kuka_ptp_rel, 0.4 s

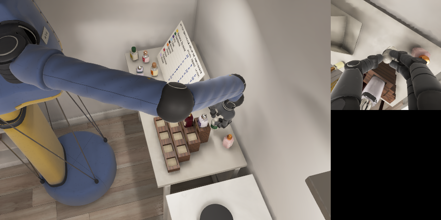R joints 96 37 -130 79 -48 24 -161, 851 -316 131, -8 25 -97, 43 -86 -26, 15, tips 0 -18 176, 15 18 178, -15 20 178. Torso joints 883. Base. Camera 383 -1058 1456, 14 54 -83, 97 -25 1

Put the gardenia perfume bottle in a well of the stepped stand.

PTP_REL {A1 4.96, A2 3.37, A3 1.51, A4 3.73, A5 -3.86, A6 0.70, A7 3.92}
GRIP(0.4)
SET_thumb({thumb_x 0.0, thumb_y 2.5, thumb_z -0.5})
SET_index({index_x 0.0, index_y -1.5, index_z -1.0})
SET_middle({middle_x 0.0, middle_y -1.5, middle_z -0.2})
